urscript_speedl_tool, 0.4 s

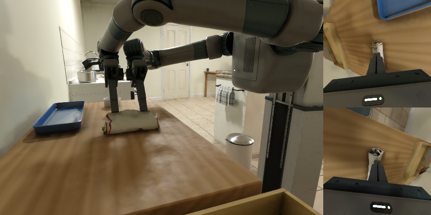R -68 169 665, 17 83 -53, 25 -56 -79, 2. L -165 166 646, 17 83 -53, -26 56 79, 2. Base. Camera 235, 0 24 97, 100 2 0

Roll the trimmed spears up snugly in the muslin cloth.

speedl(in_tool([-0.001, 0.004, 0.003, 0.00, 0.00, 0.00]), a=5) # right
rq_move(252) # right
speedl(in_tool([0.001, -0.001, 0.003, 0.00, 0.00, 0.00]), a=5) # left
rq_move(253) # left
set_base([0.000, 0.000, 0.000])
